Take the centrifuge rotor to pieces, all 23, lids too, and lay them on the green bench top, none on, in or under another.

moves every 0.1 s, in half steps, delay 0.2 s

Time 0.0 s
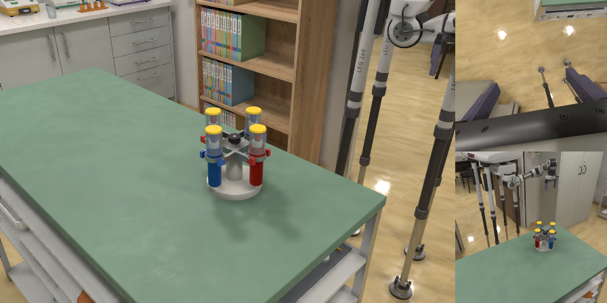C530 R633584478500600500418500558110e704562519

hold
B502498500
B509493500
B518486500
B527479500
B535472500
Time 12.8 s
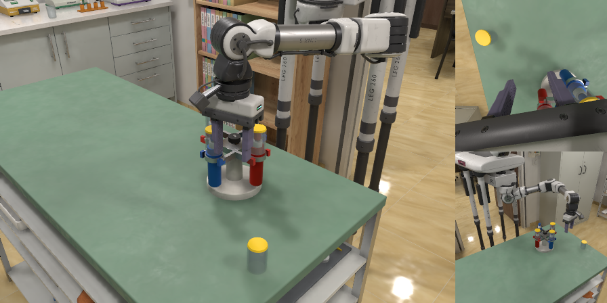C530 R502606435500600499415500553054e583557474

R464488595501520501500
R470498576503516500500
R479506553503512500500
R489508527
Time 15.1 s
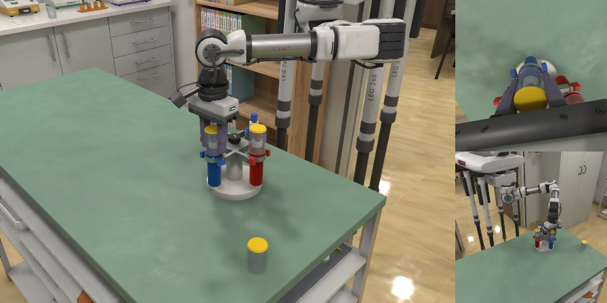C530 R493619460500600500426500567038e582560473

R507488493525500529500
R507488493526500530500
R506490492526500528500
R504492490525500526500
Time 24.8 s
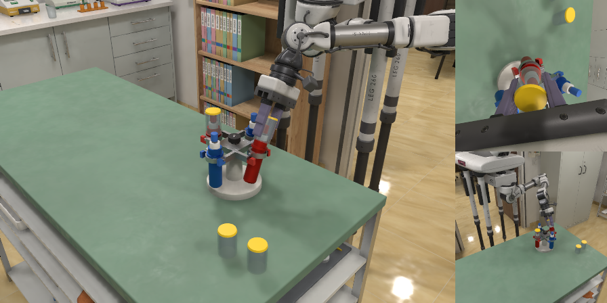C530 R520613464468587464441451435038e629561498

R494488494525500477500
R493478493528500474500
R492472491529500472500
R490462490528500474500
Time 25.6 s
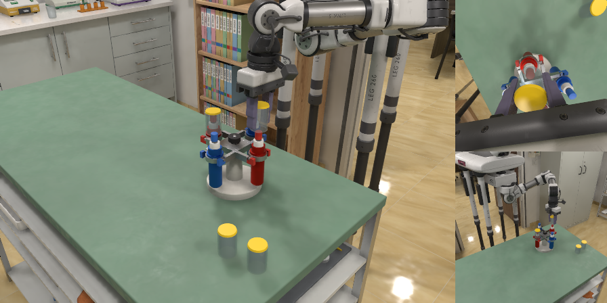C530 R517603461498600498433497426038e607548486

R447536429
R443554422
R443560422
R445566428
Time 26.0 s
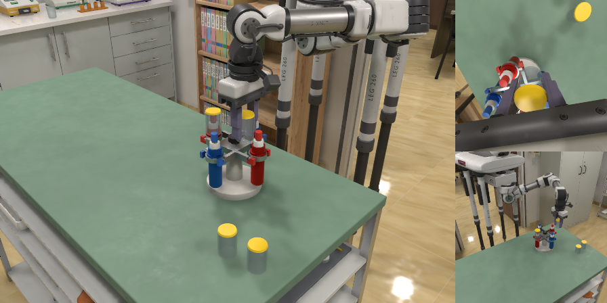C530 R508606449501600501433501426038e595550479

R448570434
R451576436
R452582438
R456590445
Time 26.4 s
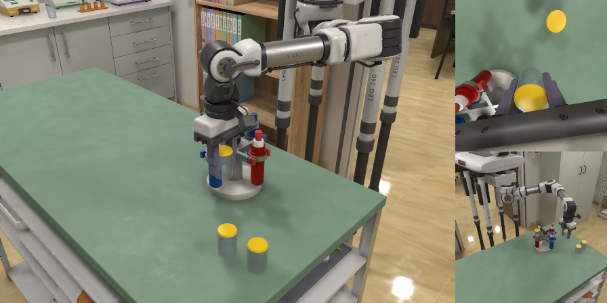C530 R496620435501600501433501426038e580559473

R462594454
R474592467
R484584477
R493560487
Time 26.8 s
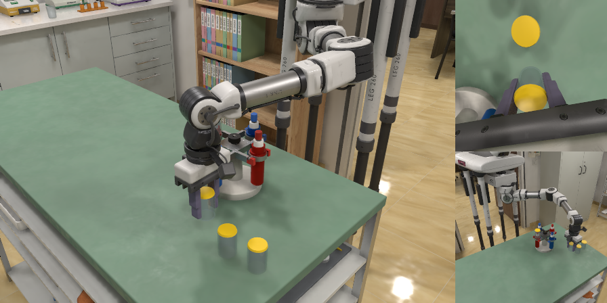C530 R488638424501600501433501426038e566570470

R497536494500500500516
R499514499
R500504500
hold
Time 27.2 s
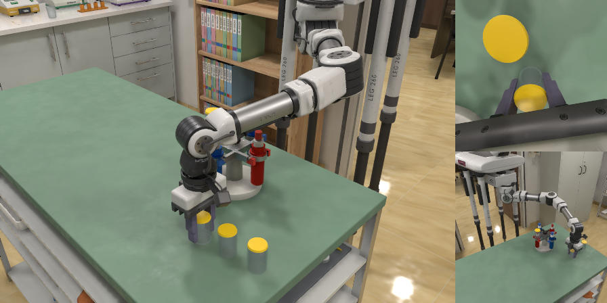C530 R486649422500600500433501426038e562577469

hold
hold
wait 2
R499478501
R496452501
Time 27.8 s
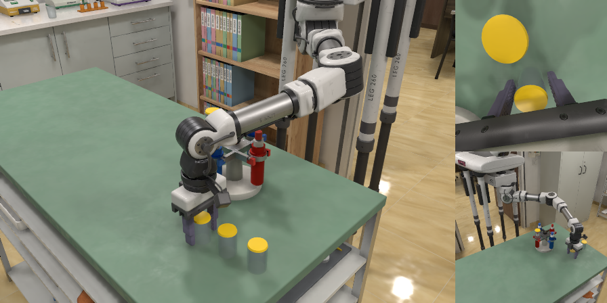C530 R487650422500600500433500426054e562578469

R496420501
R498404507
R504394521
R507396540
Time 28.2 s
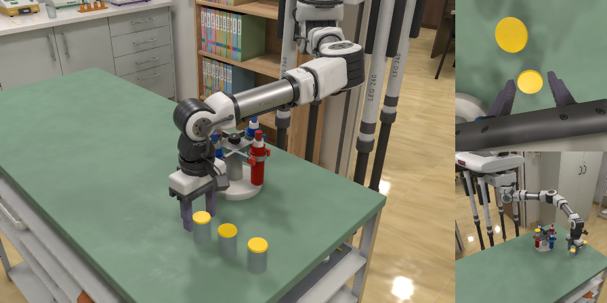C530 R486638422500600500433500426054e562573470

R508404558
R505416569
R505428578
R508440586
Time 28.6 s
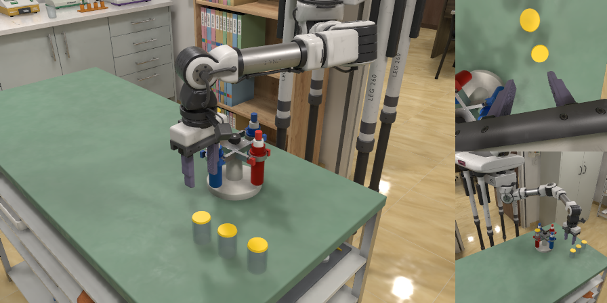C530 R487617431500600500433500426054e567561471

R506452596
R506460605
R506466610
R507474612e524486508
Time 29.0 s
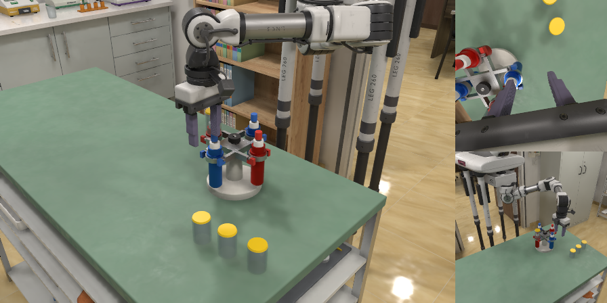C530 R488605450500600499433500426054e575552474

R510486612e520508501
R510500609e514506500
R508514589e508504500
R504520565
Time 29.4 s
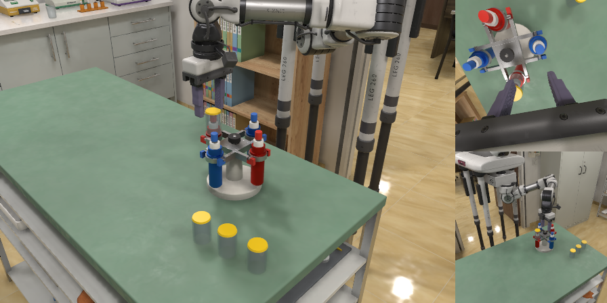C530 R490600473500600499433500426054e580548476

R502518537
hold
hold
hold
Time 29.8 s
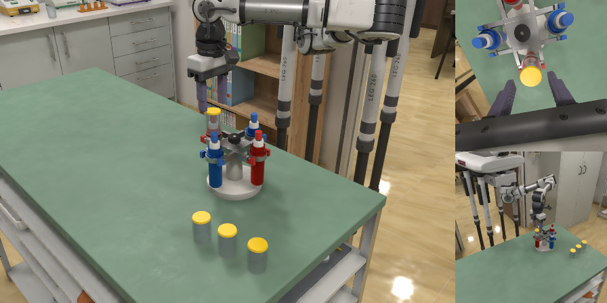C530 R491603485500600500433500426054e581549476

R500532497
R502564496
R501576499
R501564501500500500460
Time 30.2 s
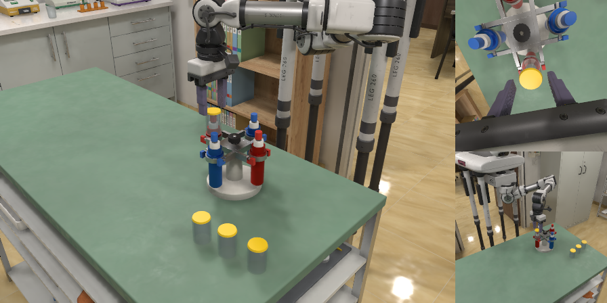C530 R491608485500600500433500426054e581550476

R501538501499500501460
R500516500499500501460
R501504499
R500502500500500500460
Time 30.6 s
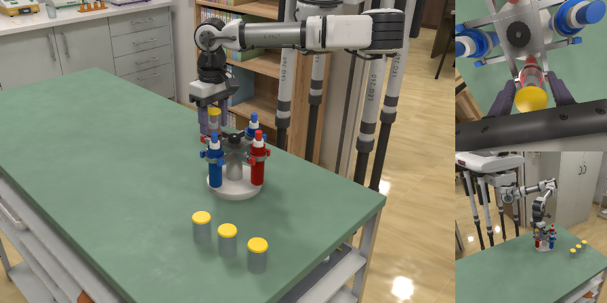C530 R491619485500600500433500426051e581556474

R500500500500500500490
R500500500500500500490
R500500500500500500490
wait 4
R503496503490500510500
R506492506480500519500
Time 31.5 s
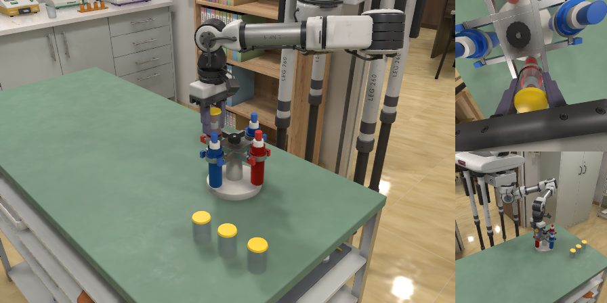C530 R492619485500600500433500426038e581556474

R507490507472500526500
R507488507471500528500
R506488506471500525500
R506490506474500522500
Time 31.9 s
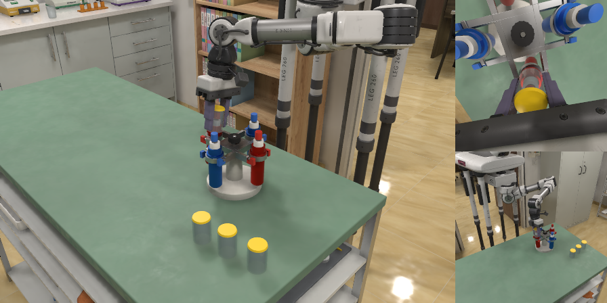C530 R493617486486598485434479428038e588554476

R506490506481500518500
R504490507488500514500
R503490506491500508500
R504490507494500506500
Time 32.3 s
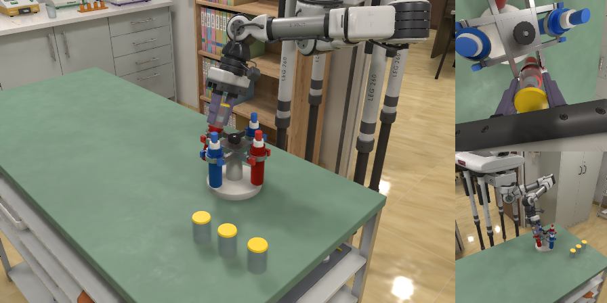C530 R494615487472591469439458433038e596552479

R507490507496500504500
R506492506497500503500
hold
hold
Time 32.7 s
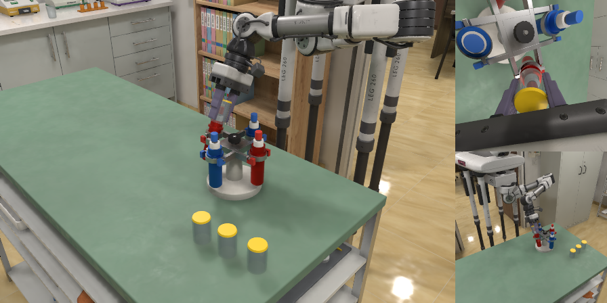C530 R494613488467588464441452435038e599551480

R501500501
hold
R501500501501500499500
R500496500507500493500
R499494499513500488500
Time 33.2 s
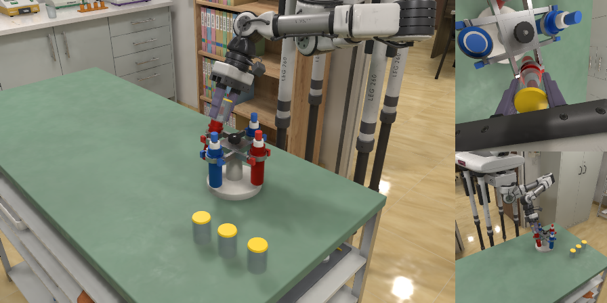C530 R494613488467587464441452435038e599551481

R496490496520500481500
R496484496526500475500
R493476493529500472500
R492472491529500472500
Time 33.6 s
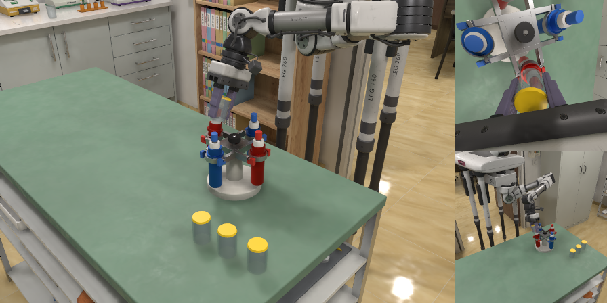C530 R494612488475593472438462432038e596550480

R489464488528500474500
R488460484525500477500
R484470468517500486500
R480488447
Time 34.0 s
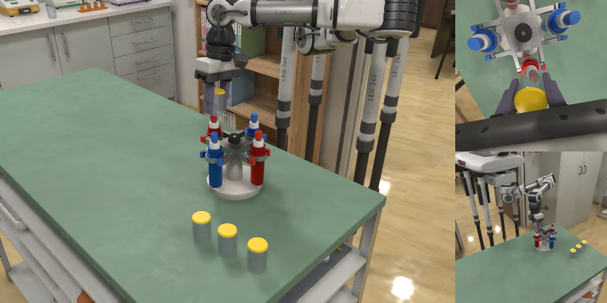C530 R492606486494600492433490427038e586548477

R472512421
R466534406499500499500
R463552400
R462560401
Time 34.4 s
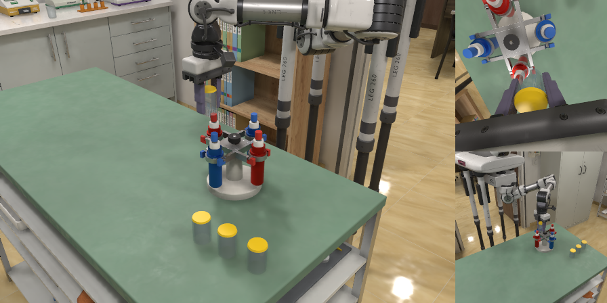C530 R488603476500600501432500426038e579549476

R466562406
R468564409
R468570414
R469578421
